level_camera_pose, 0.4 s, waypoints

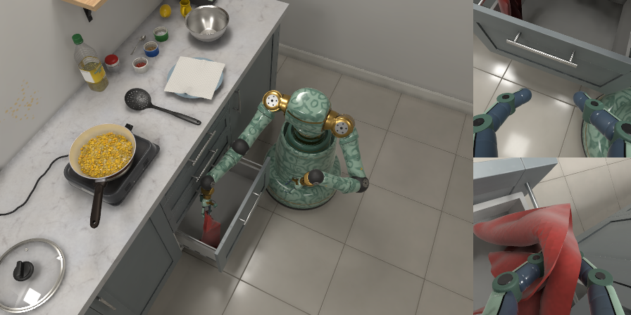R -196 1670 743, -8 78 -63, -65 -52 -56, 0, tips 0 -3 98, 0 5 98. L 175 1578 841, -66 74 11, 15 0 99, 30, tips 0 21 96, 0 -20 97. Camera 2193, -3 84 54, 100 3 0
R451918436492578437435448444000t500500500i500500500 L544894460434574511515500599030t500500500i500500500

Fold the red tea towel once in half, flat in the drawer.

R453924441492580441438450440000t500523484i500469477
